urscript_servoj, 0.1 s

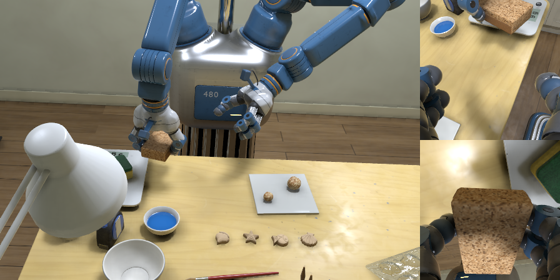R joints -23 63 -43 74 23 60 94, 559 -171 111, -12 4 -99, -31 -95 0, 57, tips 0 -40 116, 15 39 117, -15 40 117. L joints 41 56 45 125 -11 -9 14, 475 9 139, 42 -73 -54, -89 -46 -6, 91, tips 0 57 116, 15 -56 118, -15 -56 118. Torso joints 301. Camera 1486 -80 754, -83 3 -56, 0 100 5
servoj([-0.3944, 1.0983, -0.7505, 1.2970, 0.3964, 1.0414, 1.6369]) # right
rq_move(129) # right
set_thumb([0.000, -0.040, 0.116]) # right
set_index([0.015, 0.039, 0.117]) # right
set_middle([-0.015, 0.040, 0.117]) # right
servoj([0.7175, 0.9705, 0.7809, 2.1761, -0.1851, -0.1515, 0.2371]) # left
rq_move(53) # left
set_thumb([0.000, 0.057, 0.116]) # left
set_index([0.015, -0.056, 0.118]) # left
set_middle([-0.015, -0.056, 0.118]) # left
set_torso([0.301])

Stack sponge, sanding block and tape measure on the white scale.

servoj([-0.3527, 1.0924, -0.7713, 1.2623, 0.4122, 1.0715, 1.6825]) # right
rq_move(162) # right
set_thumb([0.000, -0.028, 0.113]) # right
set_index([0.015, 0.030, 0.115]) # right
set_middle([-0.015, 0.030, 0.116]) # right
servoj([0.6078, 1.0052, 0.7297, 2.1400, -0.1583, -0.2133, 0.2385]) # left
rq_move(52) # left
set_thumb([0.000, 0.058, 0.116]) # left
set_index([0.015, -0.057, 0.117]) # left
set_middle([-0.015, -0.056, 0.117]) # left
